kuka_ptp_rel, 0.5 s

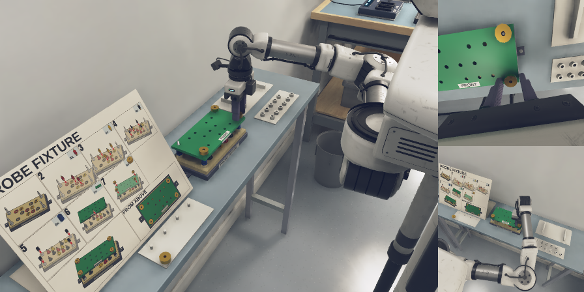R joints 83 92 -79 108 -84 99 -160, 652 -231 90, 0 0 -100, 9 -100 0, 35. Torso joints 632. Base. Camera 209 619 710, 41 -68 -61, -86 -51 -1

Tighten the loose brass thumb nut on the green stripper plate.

PTP_REL {A1 0.01, A2 0.03, A3 -0.02, A4 0.00, A5 0.02, A6 -0.03, A7 0.38}
GRIP(0.0)
